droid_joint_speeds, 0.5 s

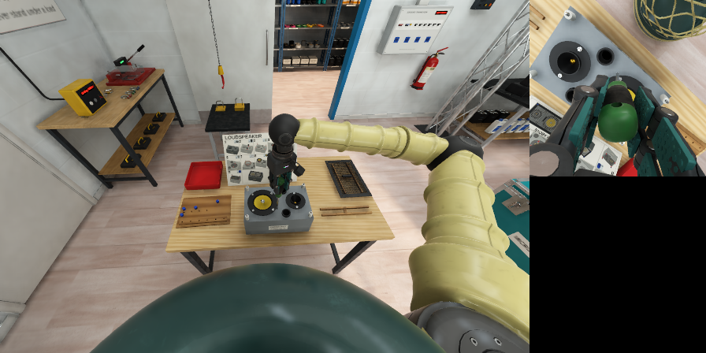R joints 84 46 100 131 -89 -98 -117, 536 -98 331, -1 0 -100, -38 93 0, 30. Torso joints 809. Base. Head -5 48. Camera 129 -8 836, 67 -6 -74, -9 -100 0

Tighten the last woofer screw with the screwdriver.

[0.02, 0.02, -0.02, 0.02, 0.00, 0.01, -1.36, 1.00, -0.006, 0.000, 0.000, 0.000, 0.00, 0.00]
